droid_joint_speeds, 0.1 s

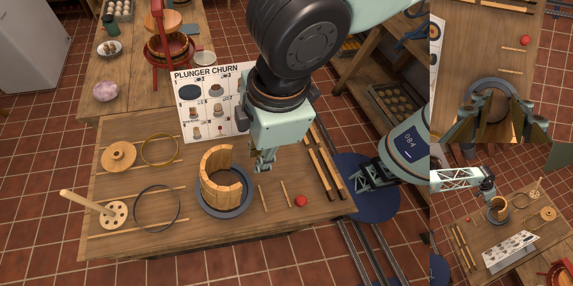R joints -5 38 82 1 62 3, 873 84 1126, -5 1 -100, -3 100 1, 33. Torso joints 155. Camera 1009 292 1593, -6 -50 -86, -99 16 -2

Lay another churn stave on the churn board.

[-0.07, 0.28, -0.49, 0.10, 0.16, -0.66, 0.83, 0.000]
